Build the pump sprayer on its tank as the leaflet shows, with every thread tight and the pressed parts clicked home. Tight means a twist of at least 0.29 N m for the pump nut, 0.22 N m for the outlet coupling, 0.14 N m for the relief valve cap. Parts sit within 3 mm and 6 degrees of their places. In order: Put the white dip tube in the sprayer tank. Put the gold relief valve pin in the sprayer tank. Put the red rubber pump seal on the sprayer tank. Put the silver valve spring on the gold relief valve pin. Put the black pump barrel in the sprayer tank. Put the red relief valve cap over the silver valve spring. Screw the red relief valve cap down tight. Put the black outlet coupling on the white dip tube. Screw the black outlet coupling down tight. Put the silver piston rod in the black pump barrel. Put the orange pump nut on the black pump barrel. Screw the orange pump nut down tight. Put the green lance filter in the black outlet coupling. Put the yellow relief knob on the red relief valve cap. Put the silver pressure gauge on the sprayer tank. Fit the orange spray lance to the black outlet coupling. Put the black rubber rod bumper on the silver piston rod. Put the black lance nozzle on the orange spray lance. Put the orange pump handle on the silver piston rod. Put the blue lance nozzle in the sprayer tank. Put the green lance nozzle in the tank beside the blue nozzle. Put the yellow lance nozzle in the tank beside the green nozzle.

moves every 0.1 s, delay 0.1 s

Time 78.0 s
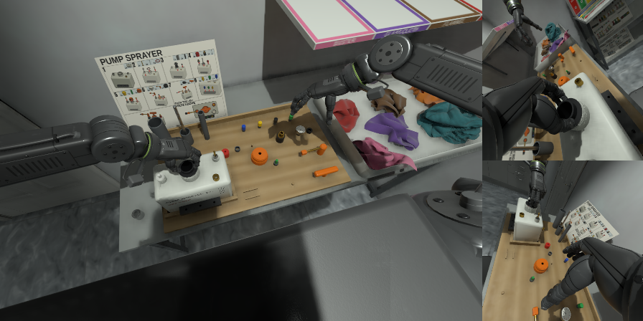C561 R541608340492598481402496521080t513490603i518589604m503590605r489590602l476588586e616560293 L463621312501600500410501457032t512483604i520439605m504438605r491464547l482465543e383556263 E485561

R435518463511452504500e464506547
R448514464510456502500e464498543
R460512467510460501500e465491538
R472510472509465500500e469489531
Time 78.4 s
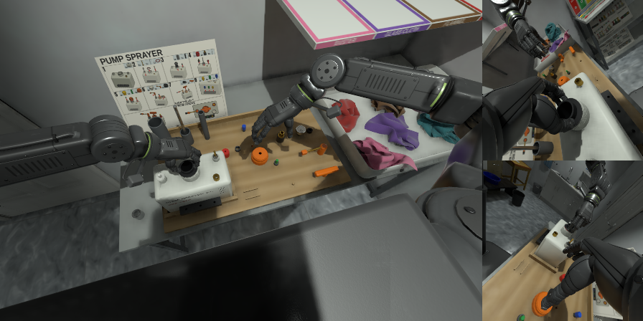C561 R520615328497599490407493464080t513490603i518589604m503590605r489590602l476588586e604561308 L464621312501600500410501457032t512483604i520439605m504438605r491464547l482465543e383556263 E485561

R481508478507471499500e472486526
R488507483506477499500e479487519
R493505487504483499500e483490514
R497503492503489499500e490494508
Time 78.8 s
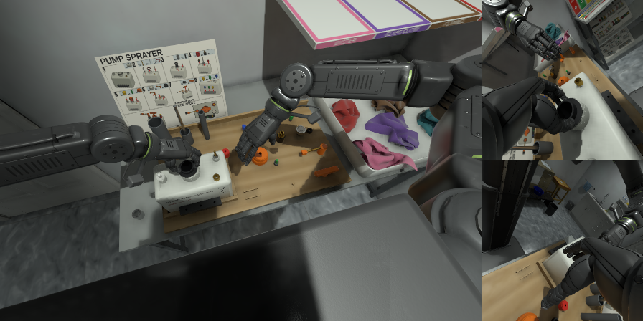C561 R513618321499600498425498434080t513490603i518589604m503590605r489590602l476588586e596556316 L464621312501600500410501457032t512483604i520439605m504438605r491464547l482465543e383556263 E485561

Re495497504
R500500498
hold
hold
